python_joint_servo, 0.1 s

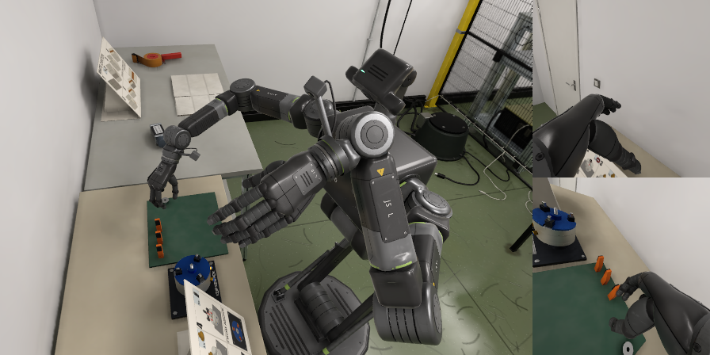R joints 69 68 -79 90 95 -44 -8, 507 -347 910, -6 14 -99, 91 42 0, 40, tips 15 19 124, 24 74 125, 6 74 125, -10 40 66, -21 39 60. L joints 103 37 -40 104 50 -107 97, 498 187 1420, 60 -48 -64, -73 -66 -20, 96, tips 15 12 123, 21 -106 124, 4 -106 125, -13 -107 122, -28 -104 102. Torso joints 324. Base. Camera 653 534 1818, -38 -63 -67, -89 46 7
right.servo_j([1.200, 1.193, -1.377, 1.564, 1.666, -0.768, -0.135])
right.gripper.move(0.040)
right.move_thumb(0.015, 0.019, 0.124)
right.move_index(0.024, 0.074, 0.125)
right.move_middle(0.006, 0.074, 0.125)
right.move_ring(-0.010, 0.040, 0.066)
right.move_little(-0.021, 0.039, 0.060)
left.servo_j([1.796, 0.637, -0.694, 1.824, 0.872, -1.872, 1.685])
left.gripper.move(0.096)
left.move_thumb(0.015, 0.012, 0.123)
left.move_index(0.021, -0.106, 0.124)
left.move_middle(0.004, -0.106, 0.125)
left.move_ring(-0.013, -0.107, 0.122)
left.move_little(-0.028, -0.104, 0.102)
torso.move(0.324)
base.move(0.000, 0.000, 0.000)

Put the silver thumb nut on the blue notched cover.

right.servo_j([1.130, 1.181, -1.316, 1.357, 1.908, -0.861, -0.699])
right.move_index(0.024, 0.074, 0.126)
right.move_middle(0.006, 0.073, 0.125)
left.servo_j([1.797, 0.637, -0.695, 1.823, 0.871, -1.872, 1.685])
